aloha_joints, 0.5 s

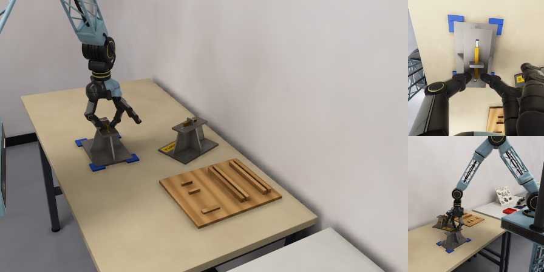R joints -34 32 10 119 -12 27 46, 490 389 951, 4 4 -100, 99 13 5, 17, tips 0 -21 175, 30 103 172, 0 20 178, -30 107 171. Torso joints 561. Camera 269 -901 1614, 37 79 -48, 92 -40 6
[-0.585, 0.554, 0.182, 2.072, -0.210, 0.475, 0.794, 0.11, 0.000, -0.021, 0.175, 0.030, 0.103, 0.172, 0.000, 0.020, 0.178, -0.030, 0.107, 0.171, 0.561]

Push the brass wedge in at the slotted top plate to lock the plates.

[-0.580, 0.537, 0.188, 2.071, -0.204, 0.493, 0.789, 0.18, 0.000, -0.027, 0.176, 0.030, 0.124, 0.158, 0.000, 0.024, 0.178, -0.030, 0.124, 0.157, 0.561]
